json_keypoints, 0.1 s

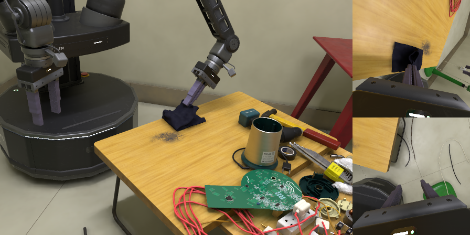R 470 -251 475, 0 0 -100, 51 -86 0, 60. L 482 246 370, 1 -68 -74, 0 -74 68, 3. Camera 1266 -503 937, -65 57 -50, 64 77 6
{"right": {"points": [469.9, -250.7, 594.7, 449.8, -216.2, 474.6, 490.4, -285.4, 474.7]}, "left": {"points": [480.4, 326.7, 458.8, 481.8, 237.2, 378.1, 481.7, 254.0, 362.7]}}

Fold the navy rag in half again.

{"right": {"points": [470.0, -251.0, 594.2, 449.8, -216.4, 474.2, 490.4, -285.7, 474.3]}, "left": {"points": [480.9, 344.8, 428.5, 482.5, 250.5, 353.5, 482.1, 264.2, 339.0]}}
